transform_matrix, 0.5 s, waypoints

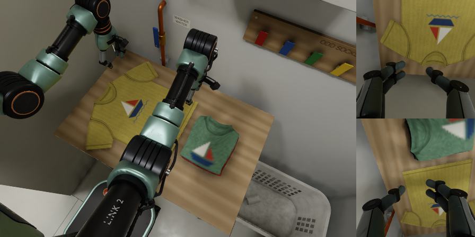R 611 -158 956, 0 0 -100, -99 11 0, 42, tips 0 -30 146, 12 29 147, -12 29 147. L 600 169 955, 0 0 -100, -100 -4 0, 42, tips 0 30 146, 12 -29 147, -12 -29 147. Base. Camera 242 -287 1608, 36 18 -91, 48 -88 2
right matrix: -0.107 -0.994 -0.002 0.611 -0.994 0.107 -0.001 -0.158 0.002 0.002 -1.000 0.956; gripper: 0.042; thumb: 0.000 -0.030 0.146; index: 0.012 0.029 0.147; middle: -0.012 0.029 0.147
left matrix: 0.036 -0.999 0.003 0.600 -0.999 -0.036 0.002 0.169 -0.002 -0.003 -1.000 0.955; gripper: 0.042; thumb: 0.000 0.030 0.146; index: 0.012 -0.029 0.147; middle: -0.012 -0.029 0.147
base: 0.000 0.000 0.000

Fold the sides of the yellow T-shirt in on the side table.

right matrix: -0.077 -0.997 0.000 0.607 -0.997 0.077 -0.005 -0.153 0.005 -0.001 -1.000 0.853
left matrix: 0.036 -0.999 0.003 0.597 -0.999 -0.036 0.002 0.175 -0.002 -0.004 -1.000 0.854
